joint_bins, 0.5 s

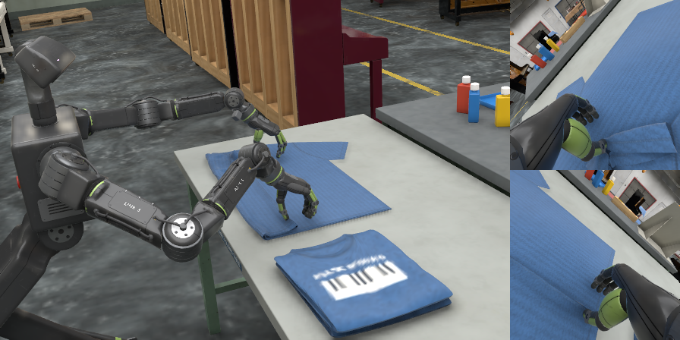R joints 57 38 -44 90 42 -80 34, 607 -240 835, 1 1 -100, 100 0 1, 40, tips 15 19 124, 21 74 125, 4 75 125, -12 75 122, -28 77 109. L joints 78 27 -67 50 74 -59 -6, 698 206 836, -1 0 -100, -91 42 1, 40, tips 15 -19 124, 21 -74 125, 4 -74 125, -12 -75 122, -28 -77 109. Torso joints 306. Base. Camera 66 -1673 1611, 27 88 -39, 94 -33 -9

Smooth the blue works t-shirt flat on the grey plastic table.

139 123 129 119 131 122 122 106 128 128 128 128 128 128 128 128 128 128 128 128 128 128 128 138 118 131 111 130 121 120 108 128 128 128 128 128 128 128 128 128 128 128 128 128 128 128 128 128 128 128
